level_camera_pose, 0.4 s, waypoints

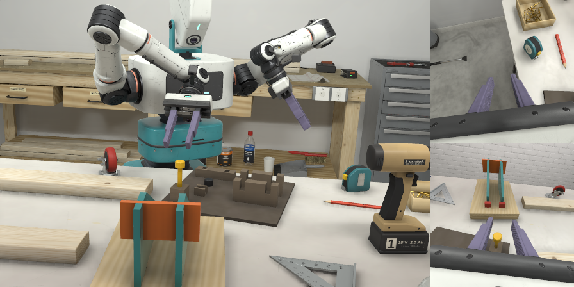R -84 378 1305, -14 51 -85, -98 2 18, 46. L 300 395 1624, 57 82 -8, -13 0 -99, 42. Base. Camera 553, 1 28 96, 100 -3 0
R479595576486551415402502518046 L575599656557582492487500401042 B500500500

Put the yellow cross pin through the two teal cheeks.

R483602585486551415402501518046
